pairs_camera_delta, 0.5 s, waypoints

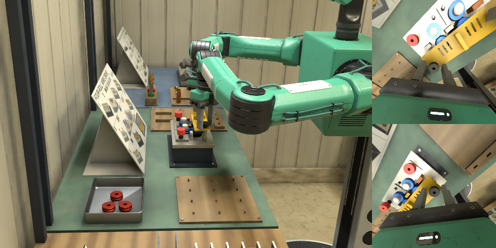R 51 -63 1556, -2 93 36, 58 -28 77, 40. L 64 -2 1400, -3 93 36, 71 -23 66, 41. Base. Camera 633, 3 -93 -36

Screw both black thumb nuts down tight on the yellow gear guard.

R: position x=+1 y=+0 z=+0 rotation rx=+1.7 ry=-58.6 rz=-22.4 grip=-5 | L: position x=+0 y=+0 z=+0 rotation rx=+1.7 ry=-58.5 rz=-22.9 grip=-6 | base forward=+0 left=+0 turn_left=+0.0
